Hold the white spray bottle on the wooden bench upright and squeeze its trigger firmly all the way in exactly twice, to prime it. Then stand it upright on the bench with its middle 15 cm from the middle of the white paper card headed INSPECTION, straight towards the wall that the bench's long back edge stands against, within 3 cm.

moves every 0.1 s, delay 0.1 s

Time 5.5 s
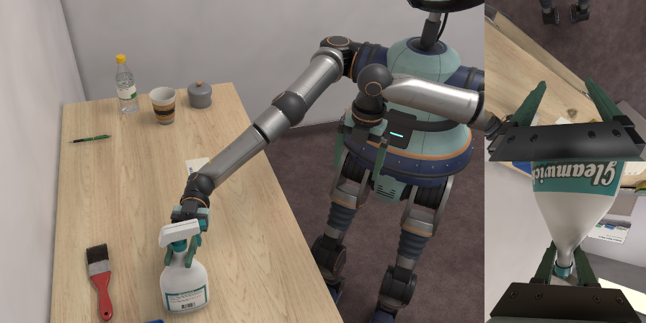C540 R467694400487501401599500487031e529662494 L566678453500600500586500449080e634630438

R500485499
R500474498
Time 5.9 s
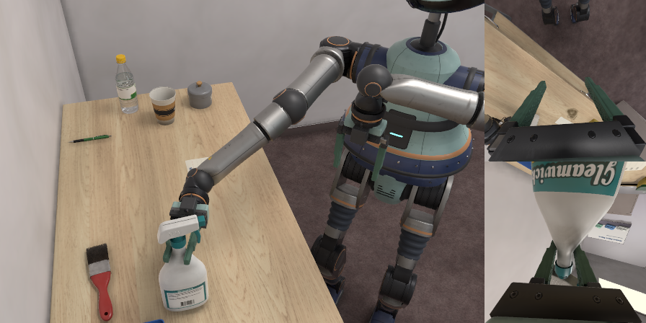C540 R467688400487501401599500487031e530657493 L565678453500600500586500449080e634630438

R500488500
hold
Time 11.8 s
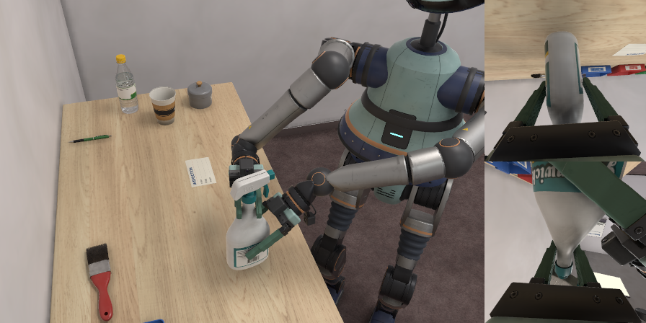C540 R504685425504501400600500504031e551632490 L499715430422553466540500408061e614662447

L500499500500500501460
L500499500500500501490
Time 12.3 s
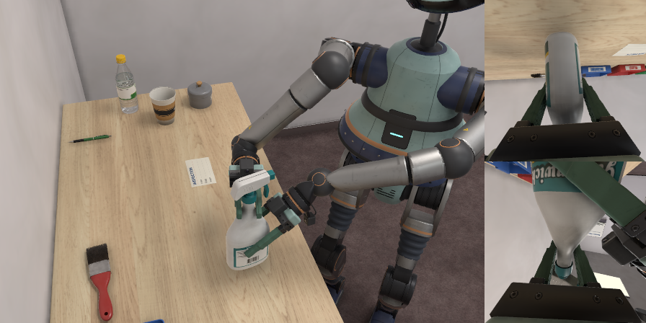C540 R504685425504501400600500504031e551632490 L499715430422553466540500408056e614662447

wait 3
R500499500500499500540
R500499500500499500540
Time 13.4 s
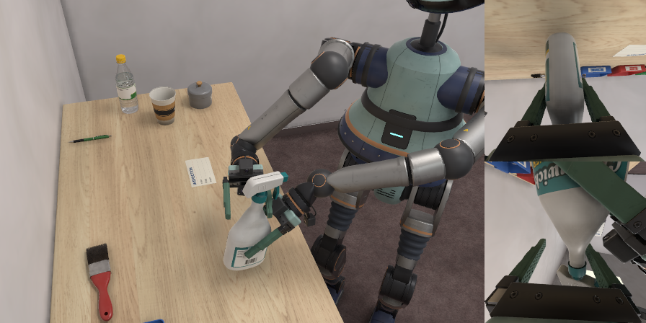C540 R504684425505501400600500505080e550632490 L499715430422553467540501408056e614663447

R502500500500499500500
R503500501500496500500
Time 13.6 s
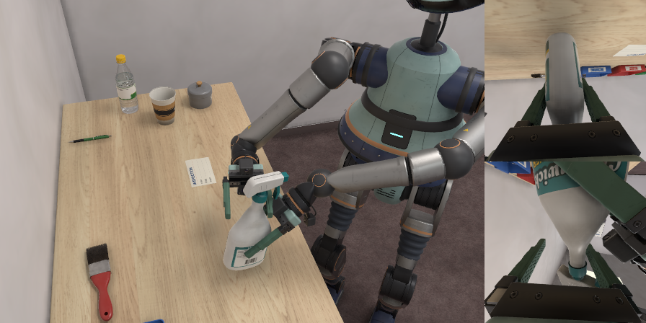C540 R505684425506500400600500506080e550632490 L499715430422552467540501408056e614663447

R505500503500491500500
R508499504500486500500
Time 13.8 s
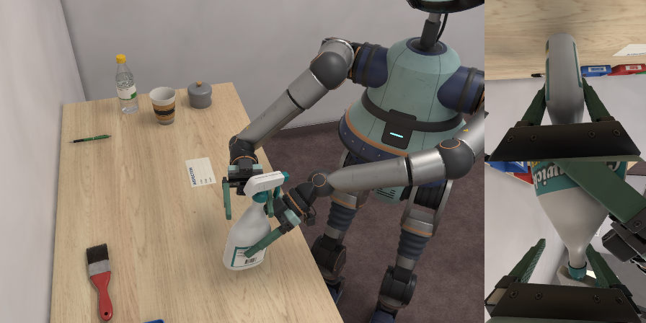C540 R505684425509501400600500509080e550633490 L499715430422552466540501408056e614663447

R510499505500483500500
R510499505500482500500
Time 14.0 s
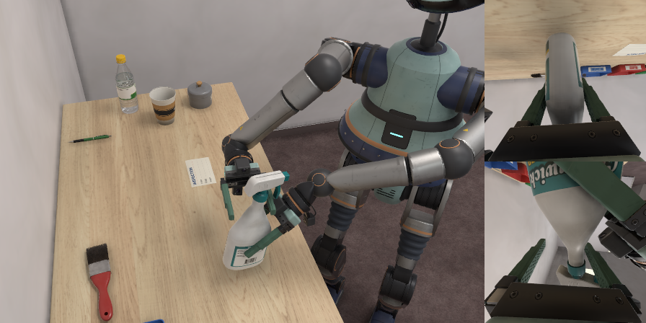C540 R507684426524501403597500524080e545635490 L499715430422552466540500408056e614663447

R508495506500485500500
R507490506500489500500
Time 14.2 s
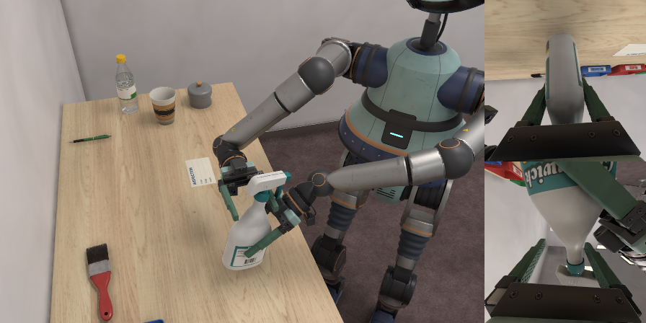C540 R509684427536501407593500536080e542637491 L499715430422552466540500408056e614663447

R503488503500494500500
R499491501
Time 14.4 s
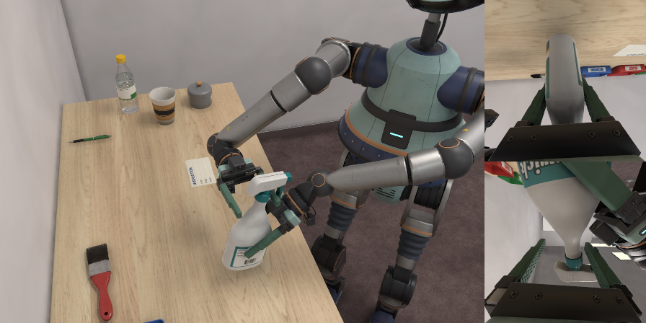C540 R510682428540501408592500540080e541637491 L499715430422553466540501408056e614663447

R497495500
R498497500
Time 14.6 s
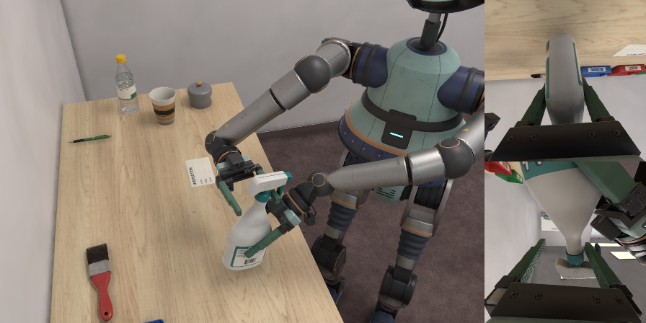C540 R509680428541501409591500541080e541636492 L499715430422553466540501408056e614663447

hold
hold
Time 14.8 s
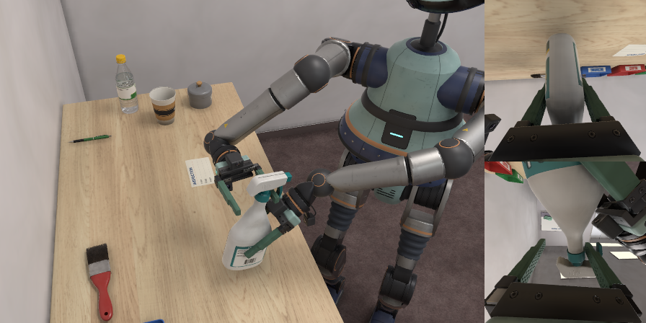C540 R509680428541501409591500541080e541636492 L499715430422553466540501408056e614663447

R500500501500500500460
R500500501500500500460
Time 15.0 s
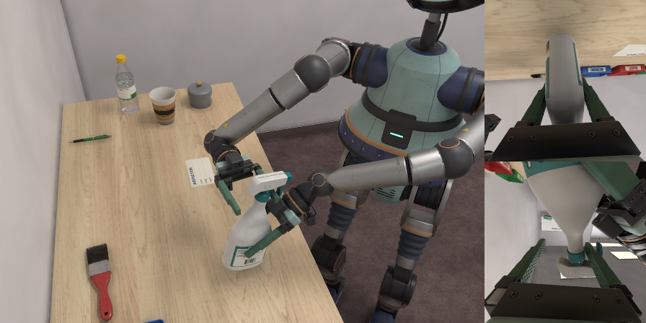C540 R509680428541501409591500541074e541636492 L499715430422553466540501408056e614663447

R500500500500500500460
R500500500500500500460 L501497500499500501500
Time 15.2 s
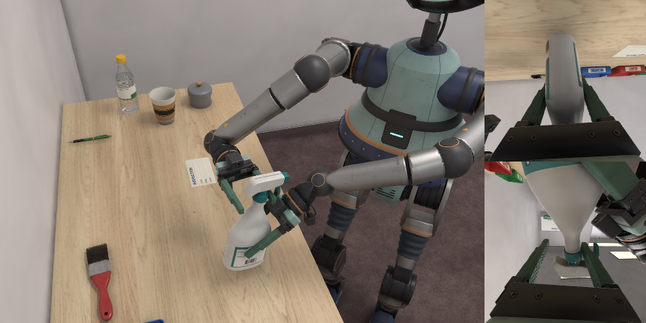C540 R509680428541501409591500541056e540636492 L499715430422553466540501408056e614662447

R500500500500500500460
R500500501500501500460
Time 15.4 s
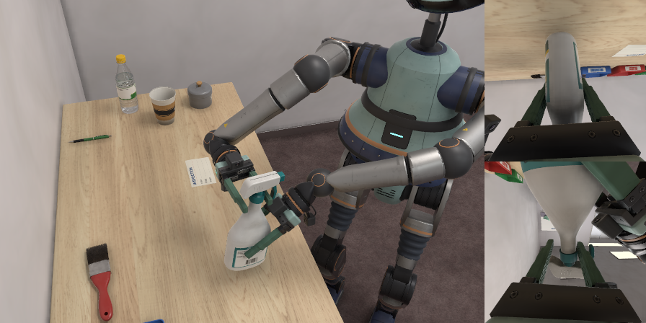C540 R509680428541501409591499541043e540636492 L499715430422553466540500408056e614662447

R500500501500500500462 L500497501
hold
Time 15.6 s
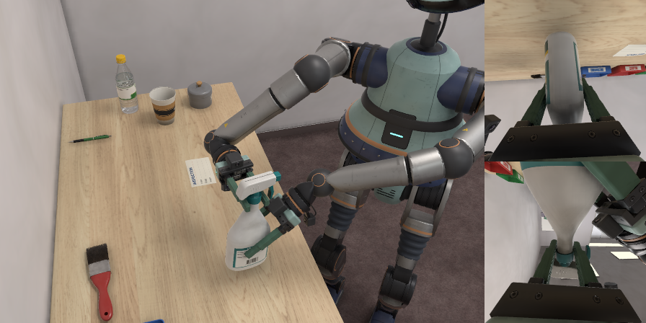C540 R509680428540501408592500540033e541636492 L499715430422553467540500408056e614662447

R500500500500500500500
hold
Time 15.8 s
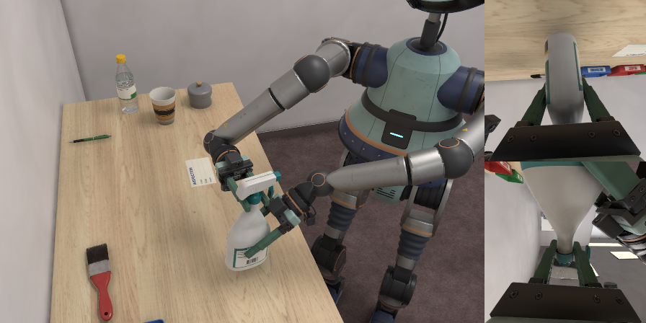C540 R509680428541501409591499541033e540636492 L499715430422553466540500408056e614663447

R501499500
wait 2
R498500499
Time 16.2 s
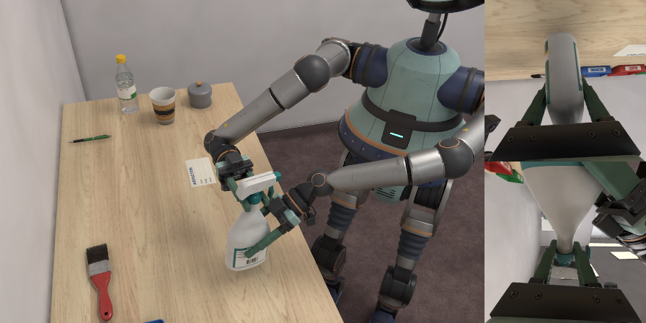C540 R509680428541501409591500541033e541636492 L499715430422553466540500408056e614663447

R496500498
R493500498
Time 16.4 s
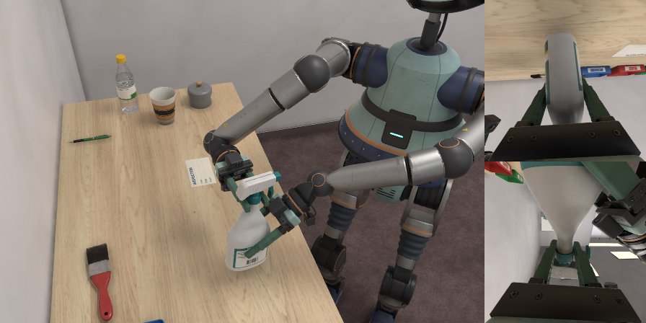C540 R508680427541501409591499541033e540636492 L499715430422553466540500408056e614663447

R493499498499500501514
R495499498499500501506
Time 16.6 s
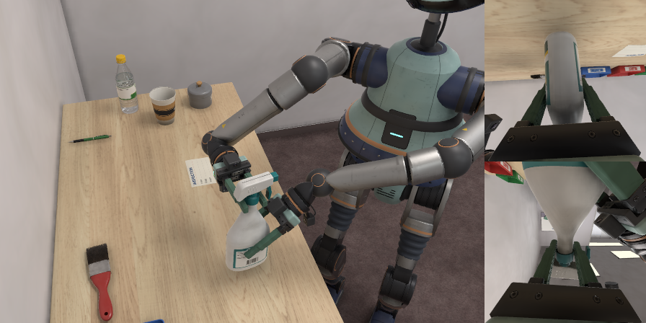C540 R507680427541501409591498541034e539636492 L499715430422553466540500408056e614663447

hold
hold
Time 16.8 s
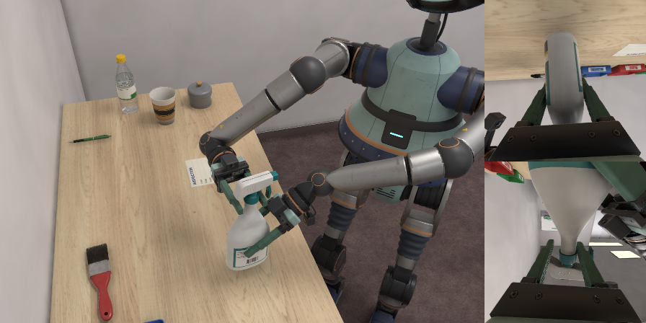C540 R506680427541500409591499541041e538637493 L499715430422553466540500408056e614663447

R500500501
R499500503
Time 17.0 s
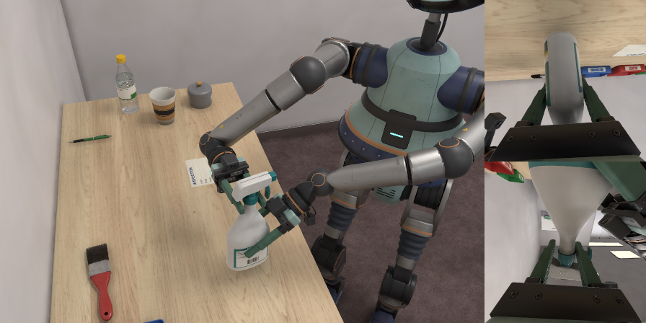C540 R506680426541500409591499541039e538637493 L499715430422553466540500408056e614662447

R497500506
R494499512
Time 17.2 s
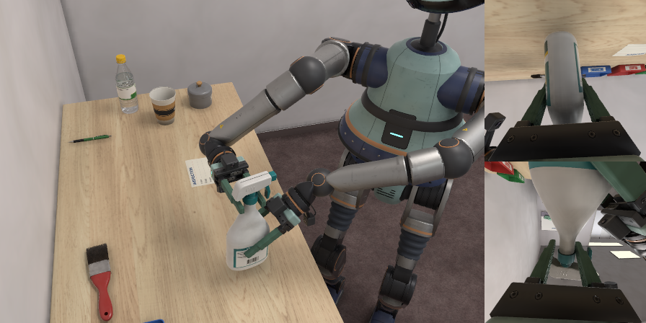C540 R506680427541500409591499541039e538637493 L499715430422553466540500408056e614663447

R492498518
R491498524
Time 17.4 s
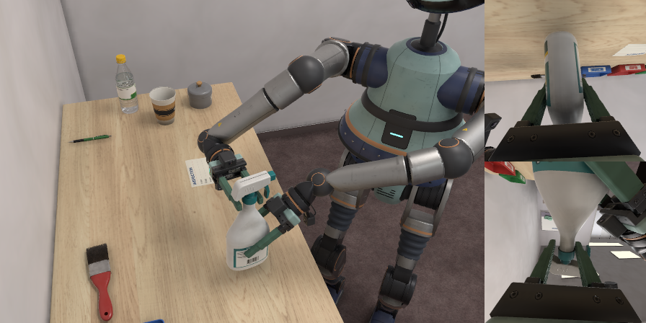C540 R504680431541500409591499541039e536637494 L499715430422553466540500408056e614663447

R493499526
R497498525
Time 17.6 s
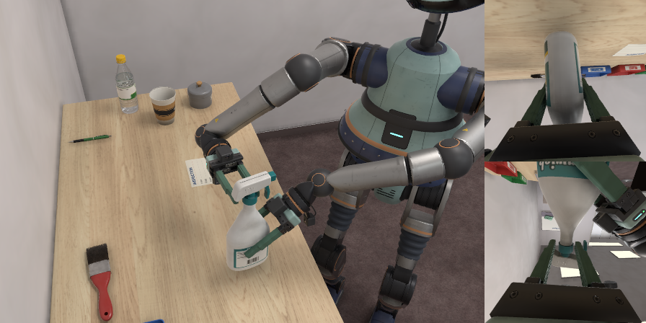C540 R502680437541500409591499541039e535636495 L499715430422553466540500408056e614663447

R501498521500500500540
R502499516500500501540
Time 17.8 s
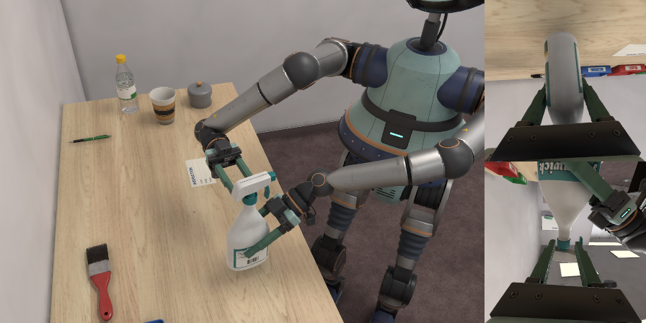C540 R502679441540500409591499540040e534635495 L499715430422553466540500408056e614663447

R502500510500500500540
R502500505
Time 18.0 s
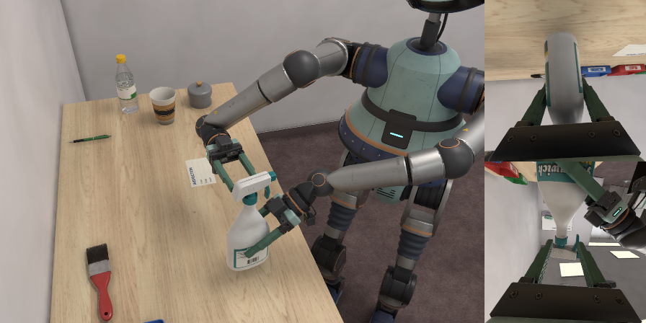C540 R503679444540501408592500540054e534635495 L499715430422553466540500408056e614663447

hold
R501500500
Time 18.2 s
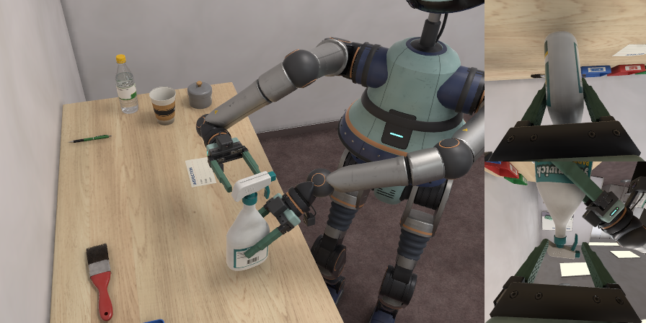C540 R503679444540500408592499540077e534634495 L499715430422553466540500408056e614663447

hold
hold
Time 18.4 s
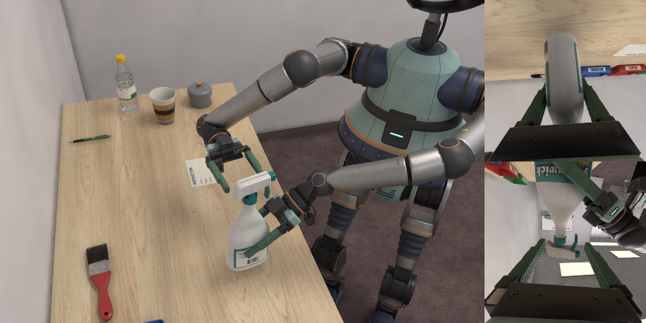C540 R503679444540501409591499540080e534634495 L499715430422553466540500408056e614663447

hold
R501500498
R503501495
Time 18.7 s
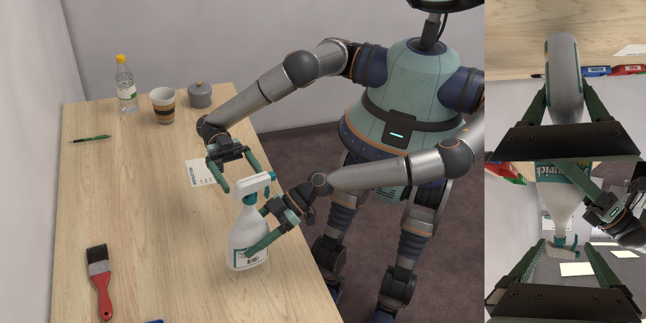C540 R503680444540500408592499540080e534635495 L499715430422553466540500408056e614663447

R506501489
R509501484
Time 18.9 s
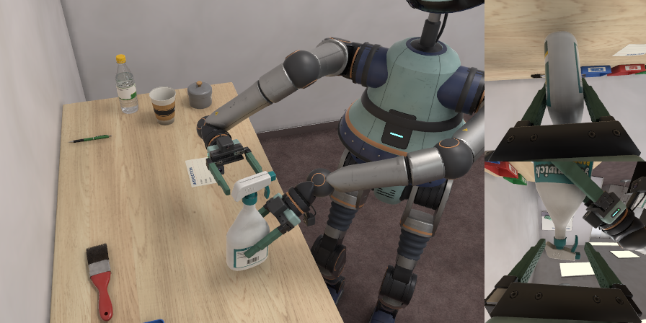C540 R503680442540500409591499540080e535635495 L499715430422553466540500408056e614663447

R511500479
R511500476
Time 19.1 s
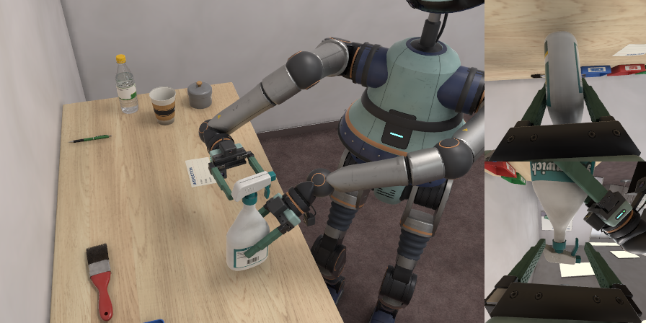C540 R506680437540500409591499540080e537635494 L499715430422553466540500408056e614663447

R510500477
R507500481
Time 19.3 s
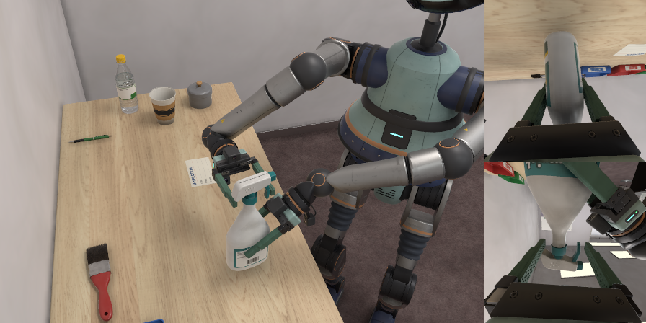C540 R508680433541500409591499541080e538635493 L499715430422553466540500408056e614663447

R504500487
R501500492
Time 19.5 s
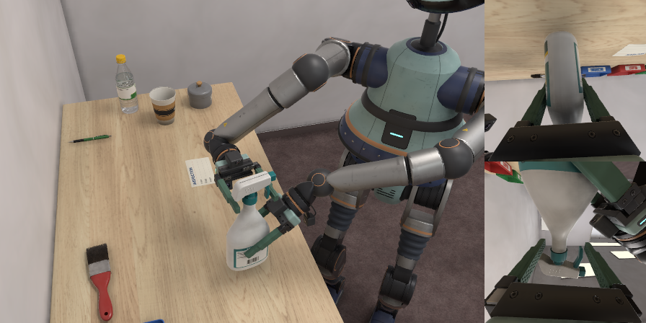C540 R509680429541500409591499541080e540635493 L499715430422553466540500408056e614663447

hold
hold
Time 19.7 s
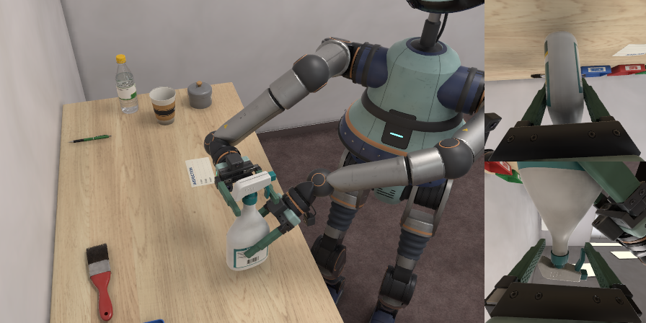C540 R509680427541500409591499541080e540636492 L499715430422553466540500408056e614663447

R501499500500500500460
R501499500500500500460
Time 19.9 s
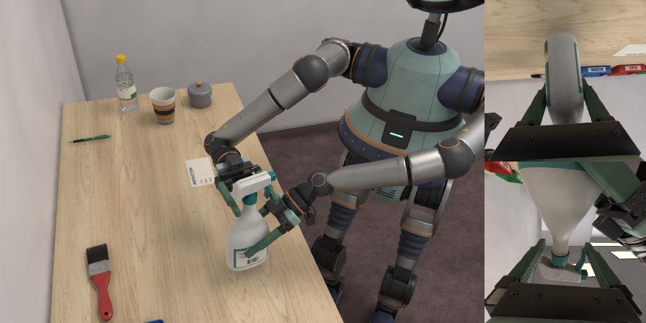C540 R509680427541500409591499541075e540636492 L499715430422553466540500408056e614663447

R501499500500500501460
R499500501500500501460e502503498
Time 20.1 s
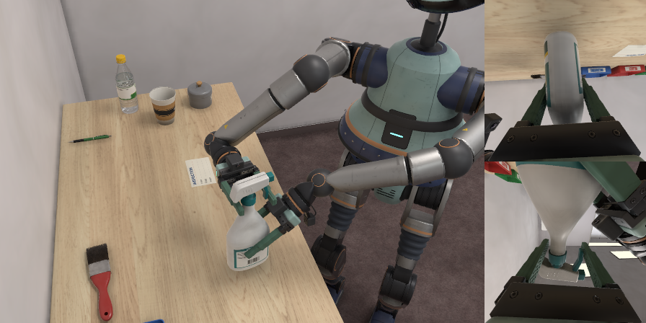C540 R509680427540501408592500540059e540636492 L499715430422553466540500408056e614662447

R501500501500500500490
R503500501500500498490
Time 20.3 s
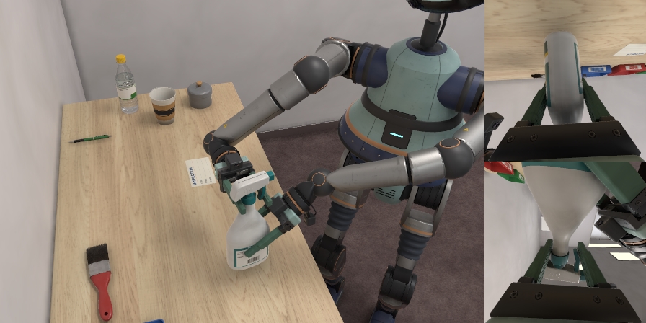C540 R509680427541501409591501541052e541637492 L499715430422552466540500408056e614663447

R502500501500500499490
R502499501500500499490
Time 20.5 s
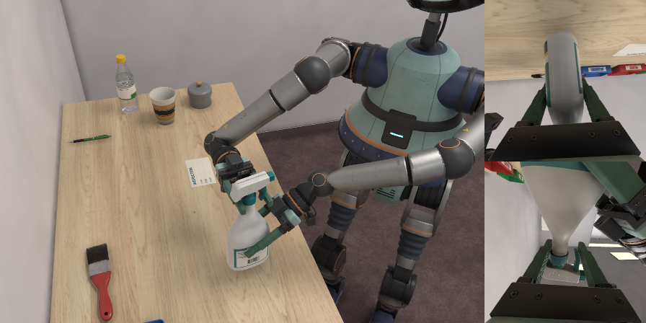C540 R509680427540501408592501540049e541637492 L499715430422552466539500408056e614663447

R502500501501500499490
R502499500500500498490
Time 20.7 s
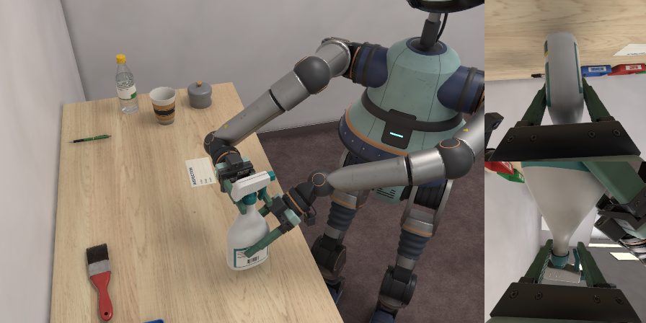C540 R509680427540501408592501540049e541637492 L499715430422552466539500408056e614663447

R502499501500499498490
hold
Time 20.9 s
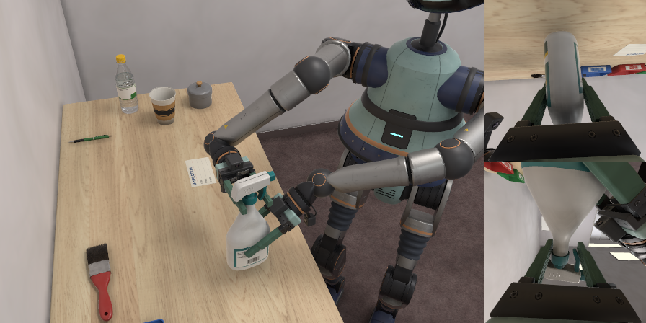C540 R509680427540500408592501540049e540637492 L499715430422552466540500408056e614663447

hold
R502500501501500499531
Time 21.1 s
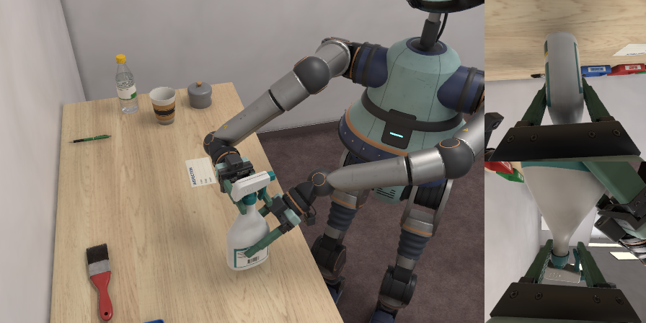C540 R509680427540500409591501540049e540637492 L499715430422552466540500408056e614663447

hold
hold
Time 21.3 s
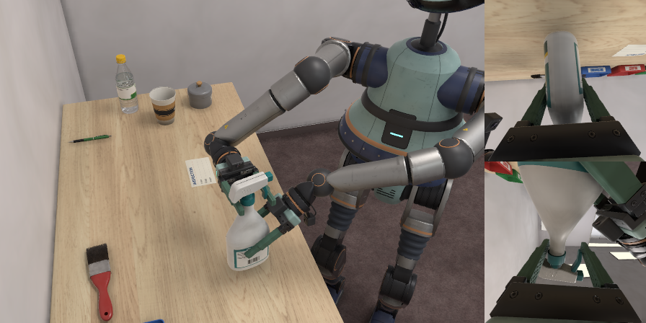C540 R509681427540501409591500540073e541636492 L499715430422553466540500408056e614663447

hold
hold
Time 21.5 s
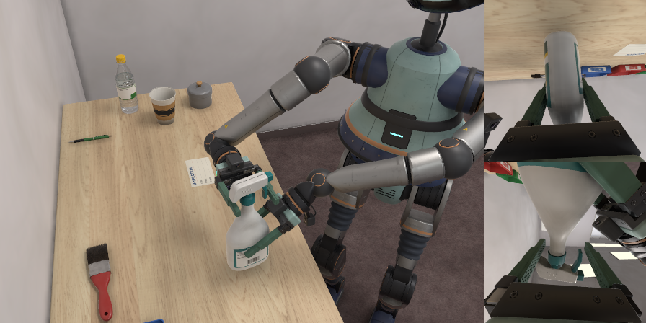C540 R509681427540501409591500540080e541636492 L499715430422553466540500408056e614663447

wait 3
R501499500500500500460
R501499500500500500460
